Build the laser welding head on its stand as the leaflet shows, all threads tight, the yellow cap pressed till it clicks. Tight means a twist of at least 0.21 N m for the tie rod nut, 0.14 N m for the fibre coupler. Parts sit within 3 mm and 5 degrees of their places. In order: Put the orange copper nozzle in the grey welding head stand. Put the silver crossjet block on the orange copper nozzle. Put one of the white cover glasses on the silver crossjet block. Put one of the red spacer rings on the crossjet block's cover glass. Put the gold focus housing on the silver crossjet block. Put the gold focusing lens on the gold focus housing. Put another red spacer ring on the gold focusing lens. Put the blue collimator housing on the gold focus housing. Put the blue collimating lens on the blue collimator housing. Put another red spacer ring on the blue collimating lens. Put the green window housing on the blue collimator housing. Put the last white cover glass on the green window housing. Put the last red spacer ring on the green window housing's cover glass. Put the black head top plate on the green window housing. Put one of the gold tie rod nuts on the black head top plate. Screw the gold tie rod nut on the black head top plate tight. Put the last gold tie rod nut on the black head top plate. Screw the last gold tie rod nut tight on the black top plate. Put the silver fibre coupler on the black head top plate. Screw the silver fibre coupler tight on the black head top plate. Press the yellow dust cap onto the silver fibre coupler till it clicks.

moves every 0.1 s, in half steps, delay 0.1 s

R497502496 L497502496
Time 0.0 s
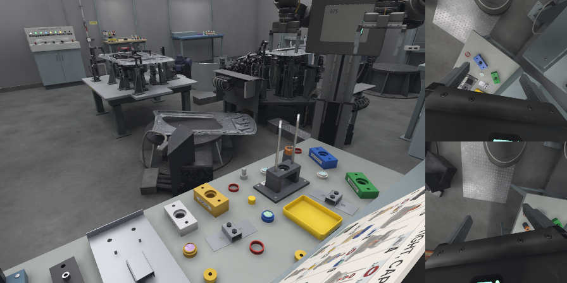C527 R582543563500600500585500447110e549447608 L642536484500600500585500448110e700463493

B501500497
B504500491
B507500481
B510500471
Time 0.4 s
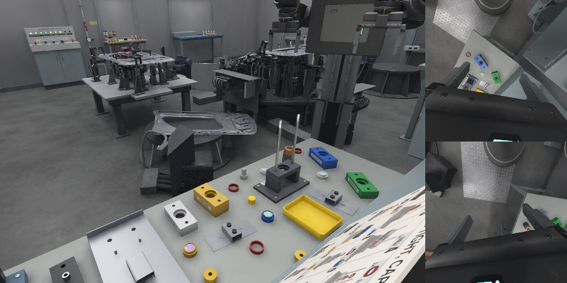C527 R582543564499600500584500446110e549447609 L641535484500600499585500447110e700463492

R493506497 L491506496 B513499462
B515499457
B517499451
L496502499 B519499445
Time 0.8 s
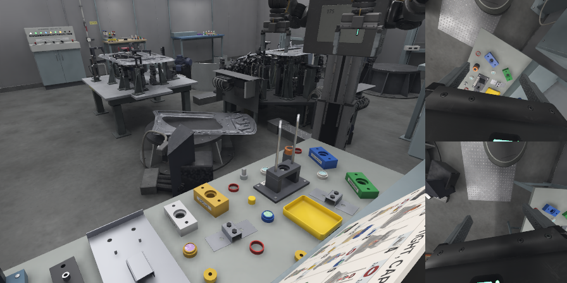C527 R572543571500600500577500437110e545447619 L620536485500600500578500437110e682463486

R500502500 B522499437
B523499433
L493502497 B526498426
B527498422
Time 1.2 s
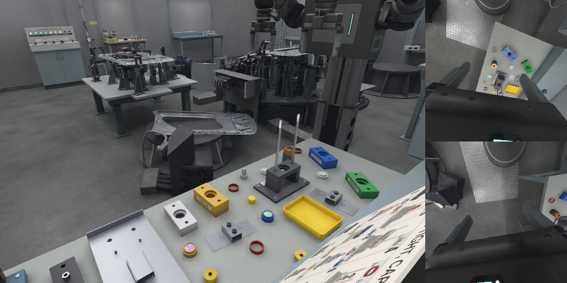C527 R559543585499600500564500423110e541447636 L590536491499600500564500423110e652463481

B528498420
R494502501 L494502501 B528498418
B529498416
B530498415
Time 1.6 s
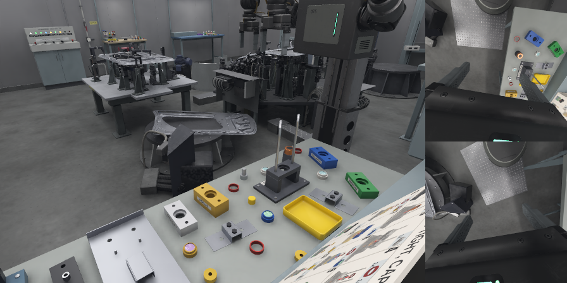C527 R545543606500600500544500410110e542447659 L552536507500600500544500410110e613463482

R509500504 B530498417
B528497419
B527498422
B526498428
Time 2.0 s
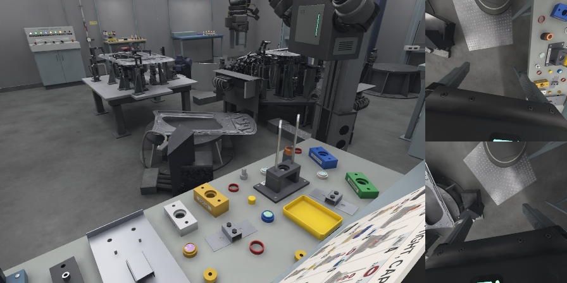C527 R539542630500600500520500402110e548446684 L521535533500600500520500402110e574462493

B524498433
B523498436
B520498443
L506504501 B517499451
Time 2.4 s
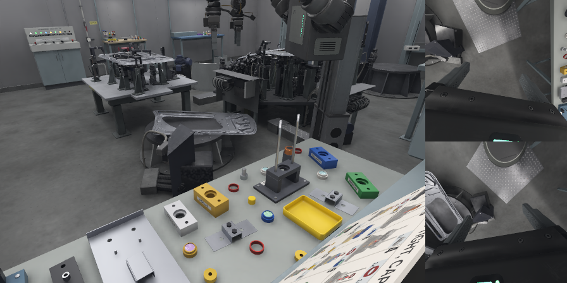C527 R536543650500600500500500400110e558446701 L500536558500600500501500400110e543462509

R504504501 B515499458
R504504497 B512499465
B509499473
L499506494 B506499483
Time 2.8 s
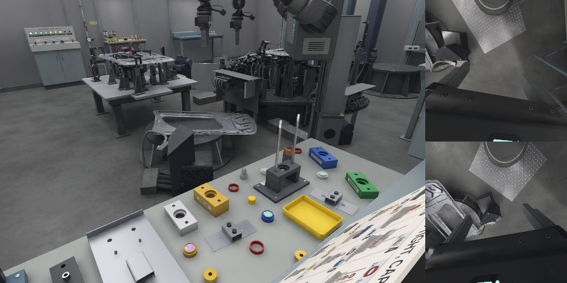C527 R537543662500600500489500401110e565446711 L491535575500600500489500401110e525462523

R499506496 L501506494 B503499491
B503499499
R504504497 B507499506
B514499513
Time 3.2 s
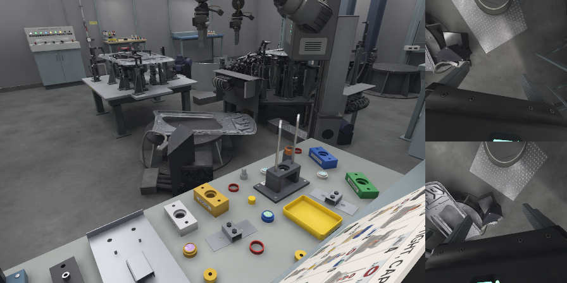C527 R537543664500600500486500401110e566447713 L489535577500600500487500401110e521462526

B520500521
Re506486489 B527500529
R491508498e518462468 L491510496 B533501536
R495506495e518464470 L497508495 B540501541
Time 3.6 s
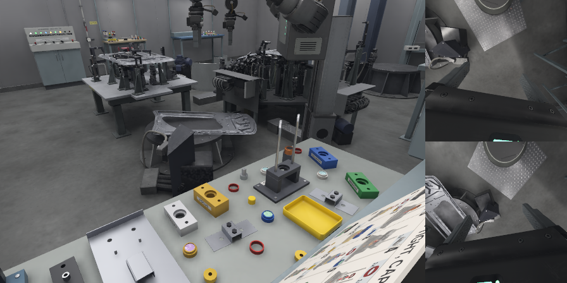C527 R524543660499600500492500400110e554445710 L481535571500600500492500400110e517462522

Re510480481 B546502547
B550502551
Re505492493 B554503555
B559503558
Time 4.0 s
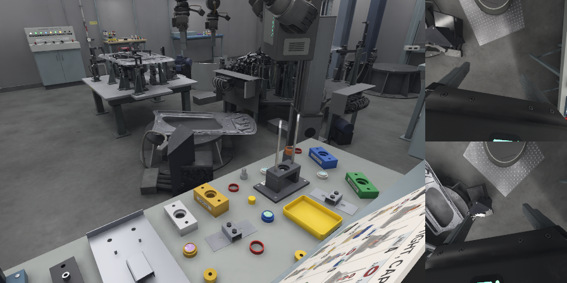C527 R497542647499600500505500400110e525440697 L466535553500600500505500400110e508462510

B563504561
Re503494493 L499508494 B566504564
B569505566
R499504494 B570505566
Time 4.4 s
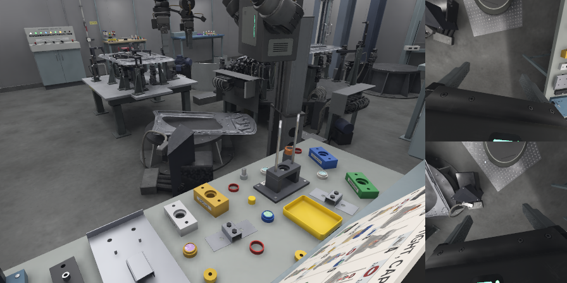C527 R459543621500600500525500403110e473439672 L447535522500600500525500403110e497462486

B571505567
B571505565
L502504500 B571505565
B570505564
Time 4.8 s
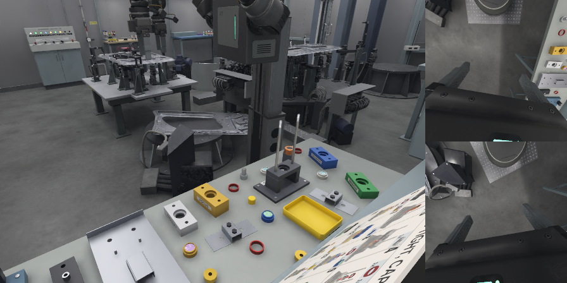C527 R431543591500600500542500409110e441439649 L437535492500600500542500409110e493462469

B568505562
B566505560
B564505556
B560504552
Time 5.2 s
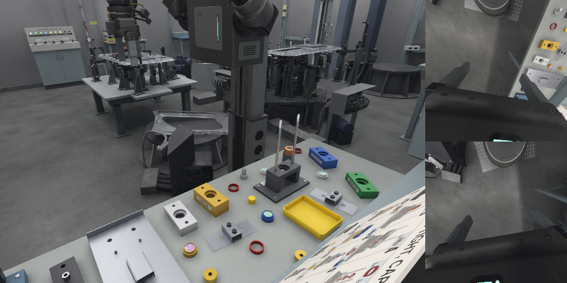C527 R407543555500600500558500419110e405439613 L432535459500600500559500419110e491462446

B556504548
Re493508504 B551503544
B546503539
R517494503 L516496501 B540502535
